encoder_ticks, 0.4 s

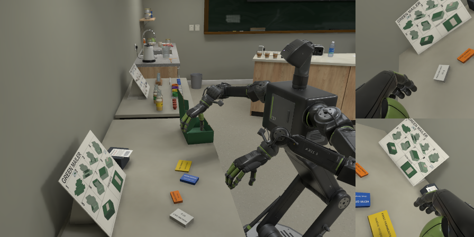R joints 51 69 -45 133 52 -76 50, 438 -250 1006, 13 1 -99, 98 14 13, 88, tips 15 -5 124, 21 98 126, 4 99 125, -12 99 121, -27 98 106. L joints 56 71 -51 133 53 -73 51, 439 249 1007, 13 -1 -99, -98 14 -13, 70, tips 15 -4 125, 21 -89 126, 4 -89 126, -13 -90 122, -27 -92 108. Torso joints 423. Base. Camera 904 995 1610, -27 -89 -38, -95 30 -1
2632,2833,1537,3561,2641,1183,2616,88,15,-5,124,21,98,126,4,99,125,-12,99,121,-27,98,106,2685,2857,1472,3559,2651,1218,2630,70,15,-4,125,21,-89,126,4,-89,126,-13,-90,122,-27,-92,108,423,0,0,2048

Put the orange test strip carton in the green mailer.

2633,2829,1536,3557,2640,1183,2614,88,15,-4,124,21,97,126,4,99,125,-12,99,121,-28,98,105,2685,2854,1471,3554,2650,1217,2627,70,15,-4,124,21,-89,126,4,-89,126,-13,-90,122,-27,-92,108,423,0,0,2048
